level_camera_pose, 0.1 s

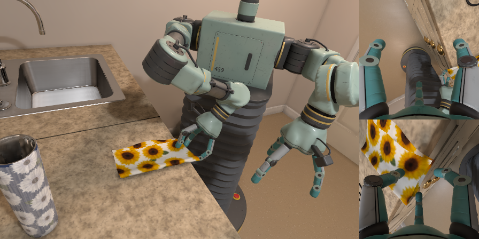R 82 554 611, -57 78 -25, 72 62 30, 70, tips 0 -42 146, 37 22 147, -37 21 146. L 287 415 397, -16 98 -8, -89 -18 -43, 142, tips 0 82 147, 71 -41 146, -71 -41 147. Camera 547, 6 58 81, 100 -10 0
R520639403443578475572562530070t500500500i500500500m500500500 L572604349484598492411482457142t500500500i500500500m500500500

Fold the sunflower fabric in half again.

R516638401440575472568566533070 Li500500501m501500500
